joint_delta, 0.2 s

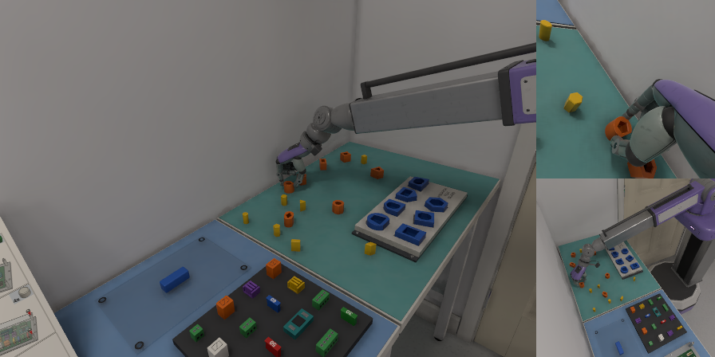R joints 2 72 287 25 -41 -41, 876 30 769, 0 0 -100, 91 42 0, 10, tips 15 28 121, 15 71 123, 6 36 85, -9 31 77, -18 32 69. Torso joints 706. Base. Camera 280 704 1272, 63 -62 -47, -72 -69 -6

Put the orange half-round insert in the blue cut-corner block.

R500504498498496502490t502518494i503481496m500498496r500499496l502499496 B500500500
